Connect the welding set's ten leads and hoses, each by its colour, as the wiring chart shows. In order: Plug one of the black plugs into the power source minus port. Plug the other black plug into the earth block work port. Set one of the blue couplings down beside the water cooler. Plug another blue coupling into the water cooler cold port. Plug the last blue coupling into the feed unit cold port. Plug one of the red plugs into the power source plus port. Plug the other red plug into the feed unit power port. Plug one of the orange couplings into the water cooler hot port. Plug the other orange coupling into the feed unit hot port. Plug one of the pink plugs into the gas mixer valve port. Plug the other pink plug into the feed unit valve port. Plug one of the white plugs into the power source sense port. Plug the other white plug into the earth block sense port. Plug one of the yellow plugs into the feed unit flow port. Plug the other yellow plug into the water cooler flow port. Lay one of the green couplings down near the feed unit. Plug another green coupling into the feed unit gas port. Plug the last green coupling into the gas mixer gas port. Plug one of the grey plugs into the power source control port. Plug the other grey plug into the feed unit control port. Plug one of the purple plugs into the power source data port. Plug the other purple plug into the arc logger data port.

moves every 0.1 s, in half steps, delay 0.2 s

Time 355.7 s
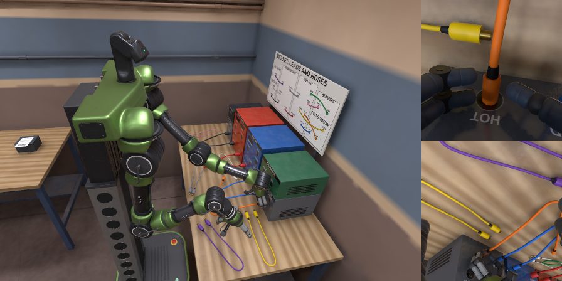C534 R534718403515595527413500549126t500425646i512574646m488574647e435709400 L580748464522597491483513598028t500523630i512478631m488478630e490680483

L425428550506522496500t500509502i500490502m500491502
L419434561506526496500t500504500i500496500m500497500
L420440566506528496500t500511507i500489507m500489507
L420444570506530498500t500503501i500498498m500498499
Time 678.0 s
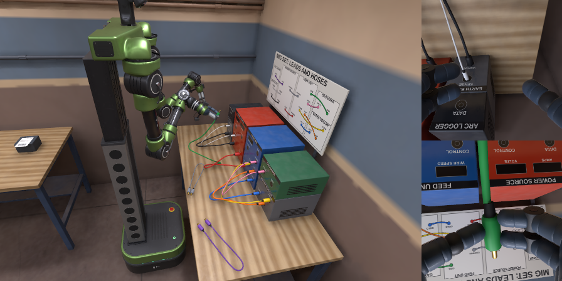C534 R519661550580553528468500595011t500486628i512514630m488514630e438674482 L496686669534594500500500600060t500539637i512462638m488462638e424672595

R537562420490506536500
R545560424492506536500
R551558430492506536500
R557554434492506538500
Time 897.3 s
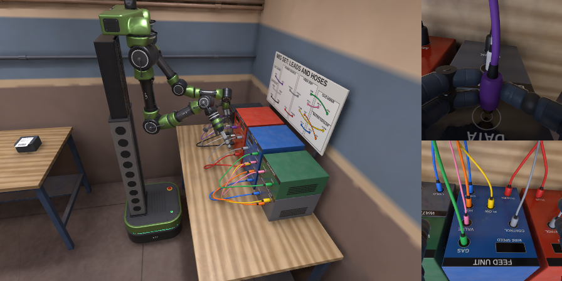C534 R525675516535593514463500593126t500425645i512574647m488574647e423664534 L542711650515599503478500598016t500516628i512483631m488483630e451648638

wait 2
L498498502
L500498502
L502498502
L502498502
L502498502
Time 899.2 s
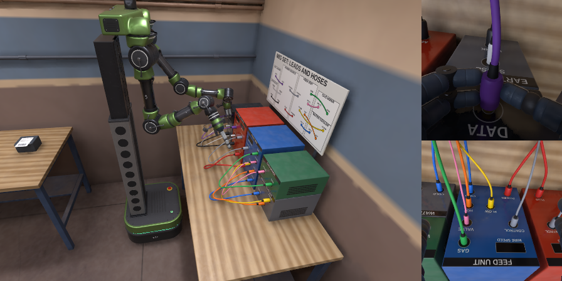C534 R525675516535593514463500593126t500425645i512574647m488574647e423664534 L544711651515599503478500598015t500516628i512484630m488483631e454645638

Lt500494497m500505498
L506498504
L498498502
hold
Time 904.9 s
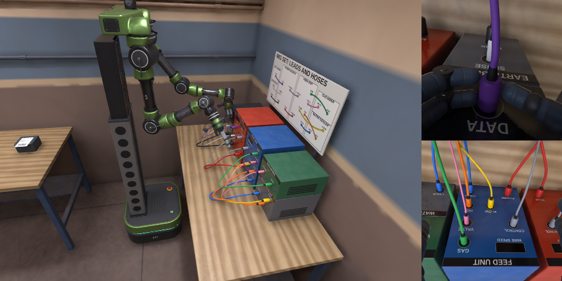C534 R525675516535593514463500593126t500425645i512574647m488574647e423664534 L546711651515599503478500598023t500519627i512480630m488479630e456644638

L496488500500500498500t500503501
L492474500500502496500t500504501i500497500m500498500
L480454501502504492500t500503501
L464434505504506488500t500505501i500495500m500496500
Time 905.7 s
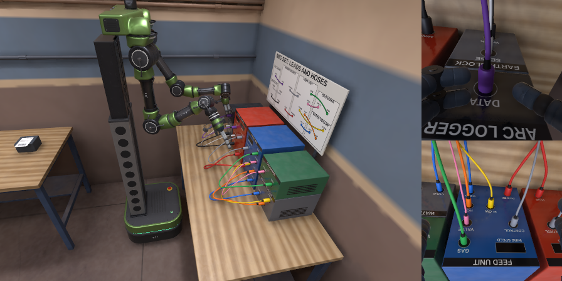C534 R525675516535593514463500593126t500425645i512574647m488574647e423664534 L539698652523597504483500599042t500530629i512471631m488471631e442653639

L389432539501524482500t500511511i500489511m500489511
L386438543501526484500t500505506i500495505m500495505
L384446547501528484500t500509510i500489511m500489511
L384450549499530484500t500503504i500497504m500497504
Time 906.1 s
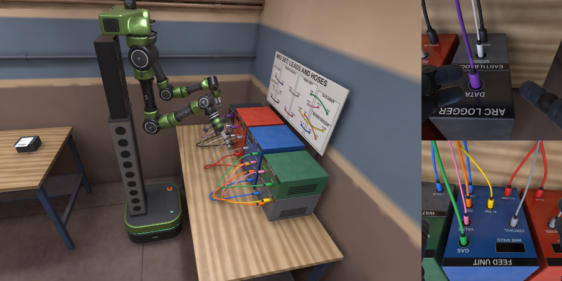C534 R525675516535593514463500593126t500425645i512574647m488574647e423664534 L522687658533594501496500600062t500540639i512461640m488461640e422661642

L382454551499532484500t500510505i500490505m500490505
L384456551499532486500t500503503i500498503m500498503
L392460546499530486500t500511502i500490502m500490502
L404464542500526488500t500500501i500500501m500500501
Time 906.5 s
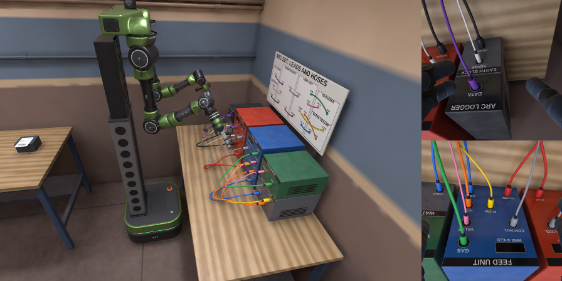C534 R525675516535593514463500593126t500425645i512574647m488574647e424664534 L504680666541591494514501599079t500548645i512452646m488452646e400664642

L425472533498520490500t500508500i500493500m500493500
L449480522500514492500t500514500i500486500m500486500
L471488513500508496500t500523500i500482501m500482501
Lt500520500i500482500m500482500
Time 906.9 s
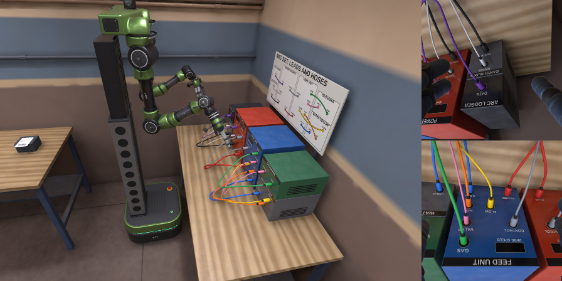C534 R525675516535593514463500593126t500425645i512574647m488574647e424664534 L491675671545589488526500597093t500555646i512446647m488446647e387663639

Li500488500m500488500
hold
hold
hold
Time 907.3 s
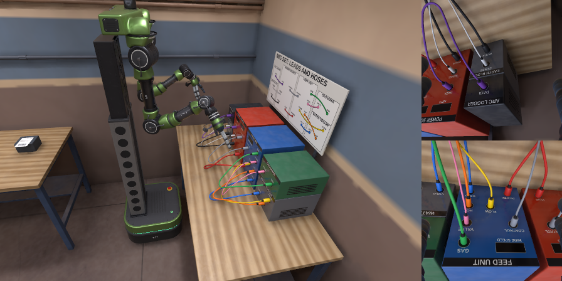C534 R525675516535593514463500593126t500425645i512574647m488574647e424664534 L490674672545588487528500596126t500575646i512427647m488427647e386663638

hold
hold
hold
hold
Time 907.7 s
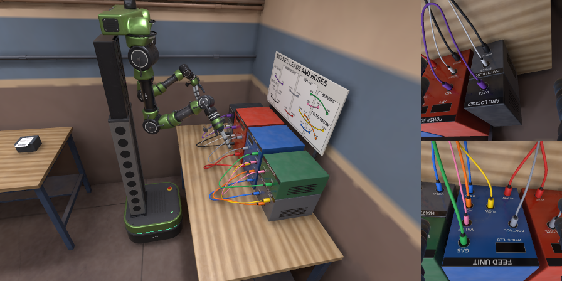C534 R525675516535593514463500593126t500425645i512574647m488574647e424664534 L489674672545588487528500596126t500576646i512426647m488426647e386663638

hold
hold
hold
hold
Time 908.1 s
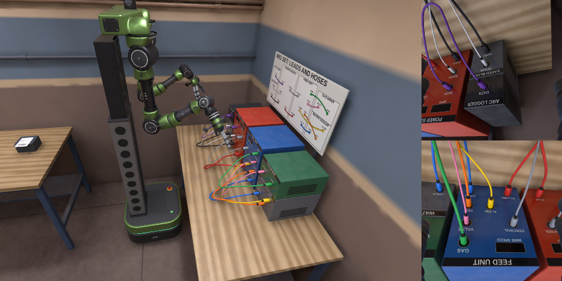C534 R525675516535593514463500593126t500425645i512574647m488574647e424664534 L490674672545588487528500596126t500576646i512426647m488426647e386663638

done
